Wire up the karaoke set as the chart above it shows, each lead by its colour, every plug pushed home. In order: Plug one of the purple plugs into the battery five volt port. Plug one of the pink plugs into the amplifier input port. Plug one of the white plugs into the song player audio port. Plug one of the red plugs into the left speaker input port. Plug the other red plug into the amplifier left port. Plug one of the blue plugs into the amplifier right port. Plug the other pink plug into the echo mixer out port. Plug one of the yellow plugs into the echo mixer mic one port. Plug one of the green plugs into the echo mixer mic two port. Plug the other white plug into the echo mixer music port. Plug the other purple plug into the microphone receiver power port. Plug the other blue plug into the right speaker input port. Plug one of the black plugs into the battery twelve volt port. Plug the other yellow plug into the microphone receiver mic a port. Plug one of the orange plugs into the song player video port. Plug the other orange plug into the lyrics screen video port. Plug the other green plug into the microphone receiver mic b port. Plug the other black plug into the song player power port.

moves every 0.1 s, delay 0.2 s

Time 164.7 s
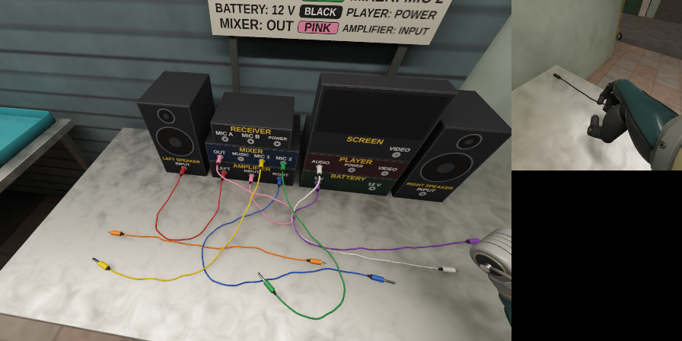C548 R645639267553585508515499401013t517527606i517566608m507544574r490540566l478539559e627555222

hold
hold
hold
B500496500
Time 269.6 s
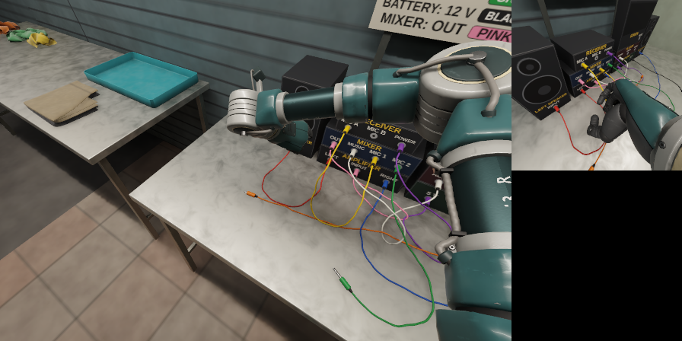C548 R527603372504585553600499494013t517527606i517567608m506543574r490540566l478539560e568537314

R491514496500492500500
R488522494500488500500
R484529493500484500500
R481537491500480500500
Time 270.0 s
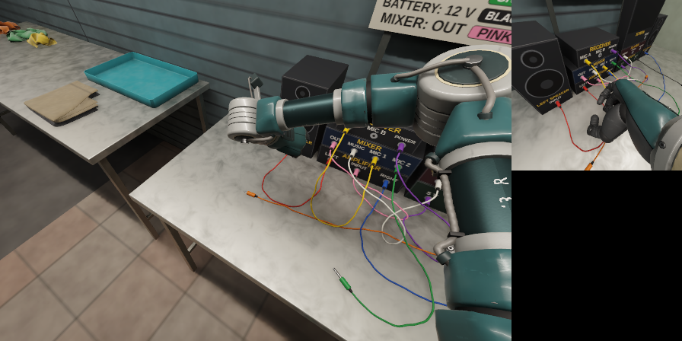C548 R523609371498585553600499505013t517527606i517567608m506543574r490540566l478539560e568539314

R479542489500477500500
R478544488500476500500
R478543489501476501500
R480543490501477501500
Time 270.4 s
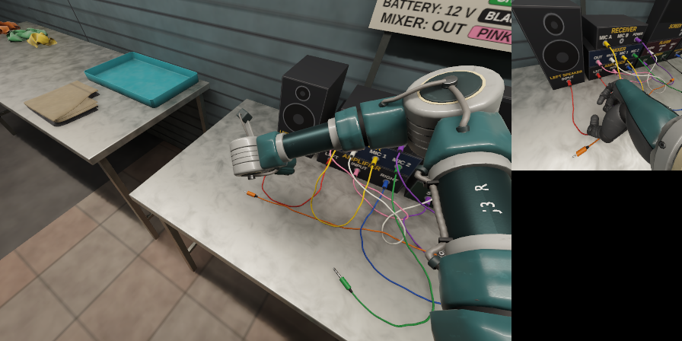C548 R515627367481585549593499537013t517527606i517567608m506543574r490540566l478539560e568547316

R484542491500478500500
R490537493500482500500
R494531496500487500500
R497523498500491500500e498512500
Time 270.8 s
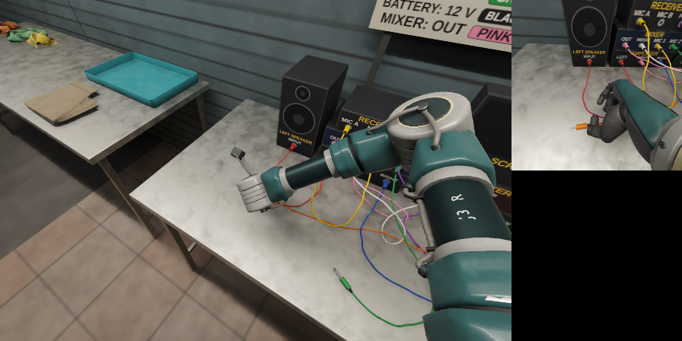C548 R507645364466585541577500564013t517527606i517566608m506543574r490540566l478539560e568556316

R498516500500494500500e499506500
R499508500
hold
hold
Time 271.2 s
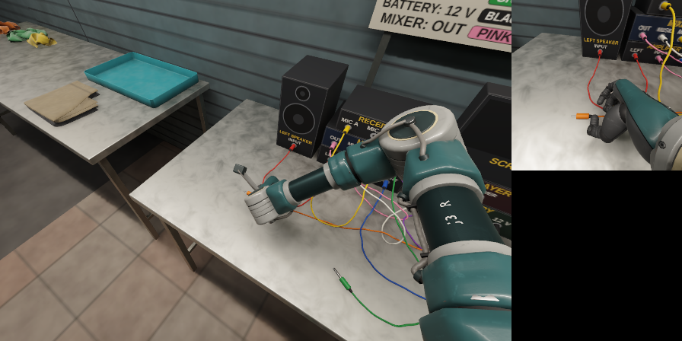C548 R506653363463585537570500571013t517527606i517567608m506543574r490540566l478539560e567560316

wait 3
R499499500
hold
R499500500
hold
hold
R496503500
R492507503
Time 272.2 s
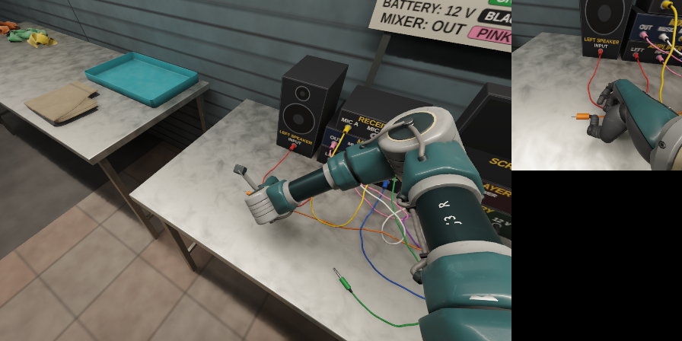C548 R506653364463585538571500571013t517527606i517566608m506543574r490540566l478539560e567560316

R489512506
R488516507
R490517505
R493514504
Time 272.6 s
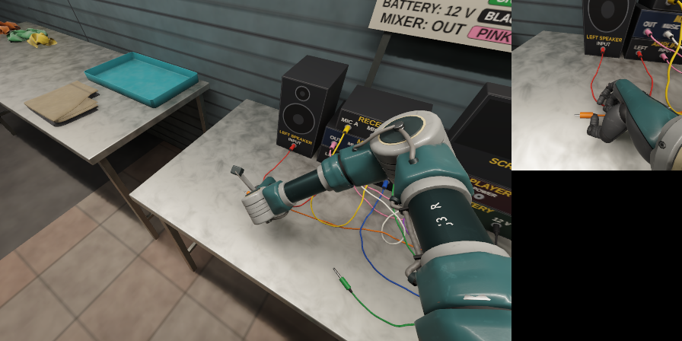C548 R503657366463585537571500571013t517527606i517566608m506543574r490540566l478539560e563564317

R497510502
R499505500
R499502499
hold
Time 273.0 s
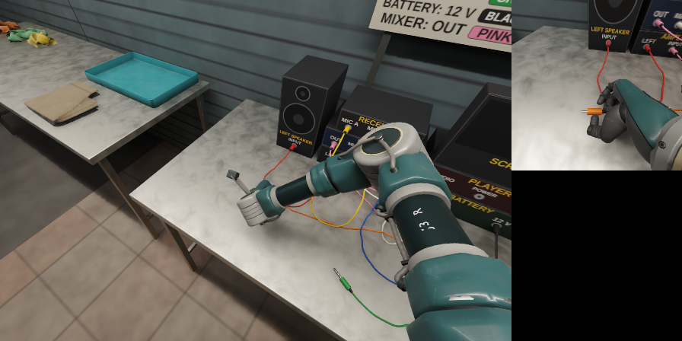C548 R501663368463585537571500571013t517527606i517566608m506543574r490540566l478539560e560568317

hold
Rl501500500
Rt500503500i500497500
Rt500505500i501495500
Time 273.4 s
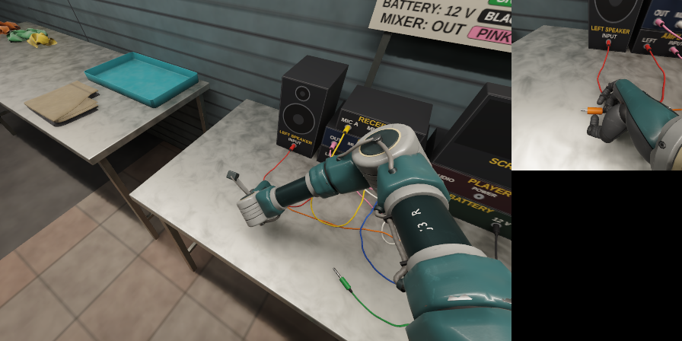C548 R501663368463585537570500571013t517527606i517566608m506543574r490540566l479539560e560568317

Ri501495500
R499501498501500501500t500503500i501494500
Ri500495500
Rt500502500i500494500
